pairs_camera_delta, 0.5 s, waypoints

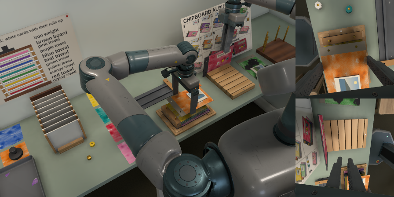R 352 -227 1235, -4 85 52, 32 50 -80, 16. L 157 13 1170, 7 68 73, -49 -61 62, 119. Camera 966, -7 -68 -73

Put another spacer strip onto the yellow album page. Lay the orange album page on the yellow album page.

R: position x=-17 y=-28 z=+47 rotation rx=+15.2 ry=-5.4 rz=-11.9 | L: position x=+1 y=+8 z=+9 rotation rx=+0.2 ry=-0.6 rz=-0.1 grip=-7
